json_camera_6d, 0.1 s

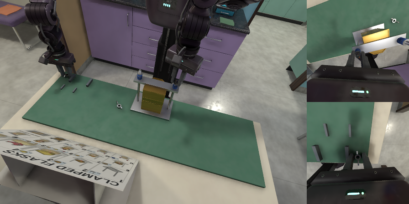R -429 -136 792, -12 62 77, -99 -17 -1, 27. L 87 -79 598, -12 62 77, -82 -50 27, 18. Base. Camera 1466, 12 -62 -77
{"right": {"position": [-0.429, -0.136, 0.792], "rotation": [-0.125, 0.764, -0.633, -0.985, -0.171, -0.012], "gripper": 0.027}, "left": {"position": [0.087, -0.079, 0.598], "rotation": [-0.556, 0.602, -0.572, -0.822, -0.501, 0.272], "gripper": 0.018}, "base": [0.000, 0.000, 0.000]}

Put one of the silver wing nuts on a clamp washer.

{"right": {"position": [-0.429, -0.136, 0.792], "rotation": [-0.125, 0.764, -0.633, -0.985, -0.172, -0.013], "gripper": 0.007}, "left": {"position": [0.088, -0.077, 0.601], "rotation": [-0.557, 0.603, -0.571, -0.822, -0.500, 0.272], "gripper": 0.008}, "base": [0.000, 0.000, 0.000]}
